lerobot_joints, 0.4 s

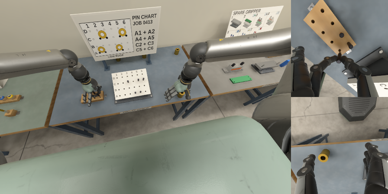R joints 108 57 -125 127 -68 -4 66, 402 -283 945, 0 0 -100, 0 100 0, 126, tips 0 -75 145, 23 74 147, 0 74 147, -23 74 147. L joints 98 38 -122 95 -62 3 -79, 545 252 900, 1 0 -100, 72 -70 1, 6, tips 0 12 144, 23 -92 138, 0 -12 146, -23 -93 137. Torso joints 802. Base. Camera 121 -13 1511, 48 -10 -87, -20 -98 0
{"right_j1.pos": 107.8, "right_j2.pos": 57.1, "right_j3.pos": -125.4, "right_j4.pos": 126.9, "right_j5.pos": -68.0, "right_j6.pos": -4.2, "right_j7.pos": 66.0, "right_grip.pos": 100, "right_thumb_x.pos": 0.0, "right_thumb_y.pos": -75.3, "right_thumb_z.pos": 145.1, "right_index_x.pos": 23.0, "right_index_y.pos": 73.7, "right_index_z.pos": 146.7, "right_middle_x.pos": 0.0, "right_middle_y.pos": 73.7, "right_middle_z.pos": 146.7, "right_ring_x.pos": -23.0, "right_ring_y.pos": 73.7, "right_ring_z.pos": 146.7, "left_j1.pos": 97.6, "left_j2.pos": 38.5, "left_j3.pos": -121.6, "left_j4.pos": 94.5, "left_j5.pos": -62.3, "left_j6.pos": 2.9, "left_j7.pos": -79.0, "left_grip.pos": 5, "left_thumb_x.pos": 0.0, "left_thumb_y.pos": 11.8, "left_thumb_z.pos": 144.4, "left_index_x.pos": 23.0, "left_index_y.pos": -91.8, "left_index_z.pos": 137.8, "left_middle_x.pos": 0.0, "left_middle_y.pos": -12.0, "left_middle_z.pos": 146.2, "left_ring_x.pos": -23.0, "left_ring_y.pos": -93.1, "left_ring_z.pos": 137.1, "t1.pos": 802.0, "forward.pos": 0.0, "left.pos": 0.0, "turn_left.pos": 0.0}

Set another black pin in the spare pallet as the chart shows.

{"right_j1.pos": 107.7, "right_j2.pos": 57.0, "right_j3.pos": -125.5, "right_j4.pos": 126.7, "right_j5.pos": -67.9, "right_j6.pos": -4.2, "right_j7.pos": 65.9, "right_grip.pos": 100, "right_thumb_x.pos": 0.0, "right_thumb_y.pos": -75.3, "right_thumb_z.pos": 145.1, "right_index_x.pos": 23.0, "right_index_y.pos": 73.6, "right_index_z.pos": 146.8, "right_middle_x.pos": 0.0, "right_middle_y.pos": 73.6, "right_middle_z.pos": 146.8, "right_ring_x.pos": -23.0, "right_ring_y.pos": 73.6, "right_ring_z.pos": 146.8, "left_j1.pos": 102.7, "left_j2.pos": 35.1, "left_j3.pos": -119.0, "left_j4.pos": 106.1, "left_j5.pos": -64.2, "left_j6.pos": -4.6, "left_j7.pos": -65.1, "left_grip.pos": 0, "left_thumb_x.pos": 0.0, "left_thumb_y.pos": -1.5, "left_thumb_z.pos": 138.1, "left_index_x.pos": 23.0, "left_index_y.pos": -80.4, "left_index_z.pos": 144.1, "left_middle_x.pos": 0.0, "left_middle_y.pos": 9.3, "left_middle_z.pos": 135.8, "left_ring_x.pos": -23.0, "left_ring_y.pos": -85.5, "left_ring_z.pos": 142.5, "t1.pos": 802.7, "forward.pos": 0.0, "left.pos": -0.1, "turn_left.pos": 0.0}
